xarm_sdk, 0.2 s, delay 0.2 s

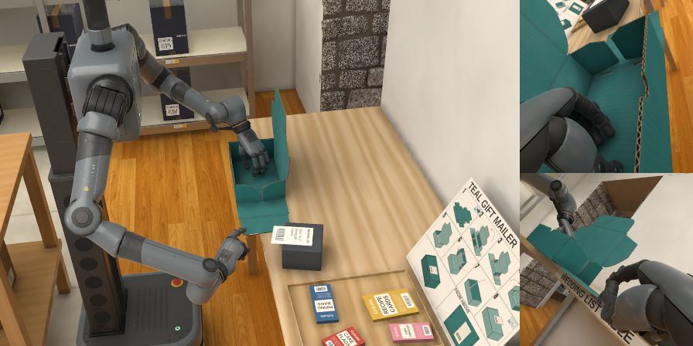R 385 -328 791, 45 59 -67, 41 52 75, 0, tips 35 77 94, 30 110 121, 6 41 65, -13 37 59. L 460 52 819, 0 1 -100, -59 81 1, 28, tips 16 -25 123, 26 -69 124, 6 -69 124, -15 -70 121. Base. Camera 320 -1680 2021, 8 81 -57, 99 -12 -3
right.set_servo_cartesian([384.9, -328.2, 790.5, 131.8, -0.3, 142.2])
right.set_gripper_position(0)
right.move_thumb(34.9, 76.8, 94.2)
right.move_index(29.5, 110.3, 120.9)
right.move_middle(5.6, 40.6, 64.7)
right.move_ring(-13.0, 37.1, 59.2)
left.set_servo_cartesian([460.1, 51.6, 818.5, 179.7, 0.5, -144.2])
left.set_gripper_position(245)
left.move_thumb(16.4, -24.6, 123.0)
left.move_index(25.5, -69.0, 123.9)
left.move_middle(5.6, -68.7, 124.1)
left.move_ring(-14.6, -69.9, 120.6)
base.move(0.0, 0.0, 0.0)

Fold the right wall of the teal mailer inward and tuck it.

right.set_servo_cartesian([388.6, -320.6, 750.5, 124.8, -0.2, 138.4])
right.move_index(29.7, 110.3, 120.9)
right.move_middle(5.6, 40.6, 64.6)
right.move_ring(-13.0, 37.1, 59.1)
left.set_servo_cartesian([457.7, 54.6, 805.0, 178.9, 0.2, -144.2])
left.set_gripper_position(215)
left.move_thumb(17.4, -27.5, 123.0)
left.move_index(25.5, -67.8, 124.0)
left.move_middle(5.6, -68.8, 124.2)
left.move_ring(-14.2, -69.4, 120.5)
